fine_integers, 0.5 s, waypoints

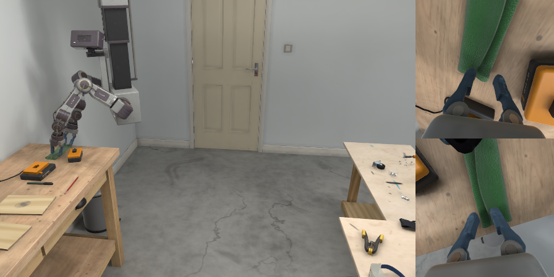R 381 80 205, 38 19 -90, 83 -50 25, 20. L 452 201 204, 22 -13 -97, -83 49 -25, 32. Base. Camera 345 2238 1080, -36 -84 -40, -92 39 -1
38147,7964,20460,26037,15602,6788,2017,45171,20105,20353,-14899,26014,-3351,3167,0,0,0

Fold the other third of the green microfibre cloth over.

37769,7822,23393,30205,10800,4994,4564,45034,20377,23231,-20158,23947,-1117,4365,14,-3,-3
